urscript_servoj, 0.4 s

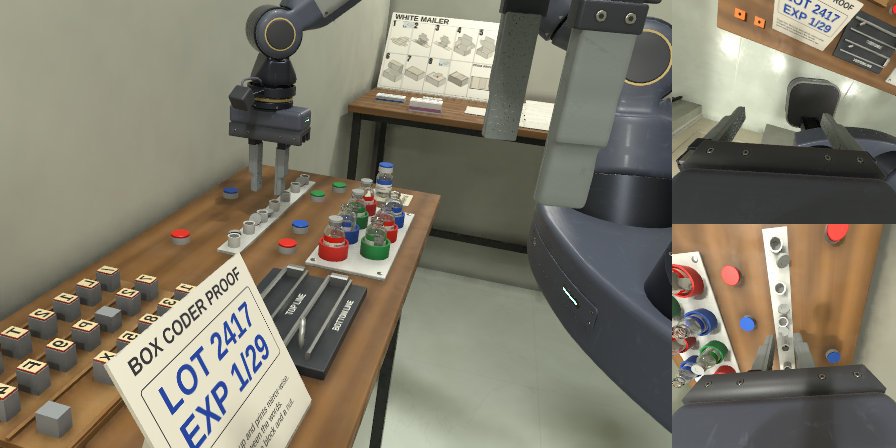R joints 14 49 15 85 -39 53 -55, 538 -242 58, -1 0 -100, 97 -24 -1, 27. L joints -19 -6 -19 113 -23 74 7, 329 292 282, 0 0 -100, 0 -100 0, 110. Torso joints 530. Camera 425 597 353, 0 -92 -38, -100 -4 9
servoj([0.2442, 0.8467, 0.2537, 1.4855, -0.6892, 0.9296, -0.9563]) # right
rq_move(192) # right
servoj([-0.3340, -0.0971, -0.3342, 1.9675, -0.3996, 1.2886, 0.1182]) # left
rq_move(0) # left
set_torso([0.530])

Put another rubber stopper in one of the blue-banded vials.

servoj([0.2504, 0.9074, 0.2239, 1.4898, -0.7218, 0.8543, -0.9354]) # right
